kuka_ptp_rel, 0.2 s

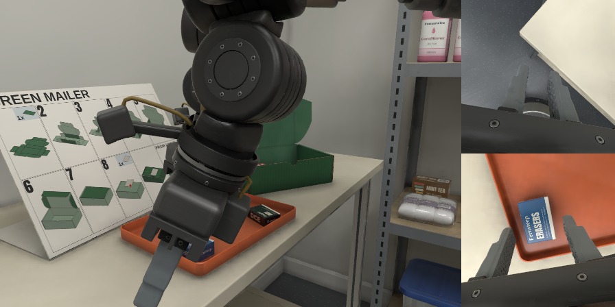R joints 96 -6 -117 85 -69 -5 26, 545 -19 80, 23 -10 -97, -42 -91 0, 58. L joints 100 26 -121 129 -73 -32 22, 481 226 111, 42 8 -91, 19 -98 0, 24. Torso joints 800. Base. Camera 326 493 308, 28 -93 -23, -96 -29 -1

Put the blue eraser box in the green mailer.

R: PTP_REL {A1 0.02, A2 0.09, A3 0.02, A4 0.17, A5 0.00, A6 -0.07, A7 0.08}
L: PTP_REL {A1 0.04, A2 -0.12, A3 -0.01, A4 0.07, A5 -0.09, A6 0.01, A7 0.21}
